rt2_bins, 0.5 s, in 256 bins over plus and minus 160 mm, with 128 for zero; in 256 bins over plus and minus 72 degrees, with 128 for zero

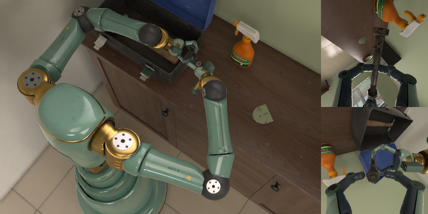R 405 -179 278, 52 68 -52, -44 74 51, 27, tips 0 -19 84, 0 18 84. L 434 -154 247, 38 -72 -58, 78 -9 62, 3, tips 0 9 84, 0 -5 84. Camera -65 -473 1337, 25 26 -93, 60 -80 -6

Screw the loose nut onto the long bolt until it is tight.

0 128 128 128 53 81 204 173 128 128 128 128 128 128 128 128 128 128 128 128 255 128 128 128 128 128 128
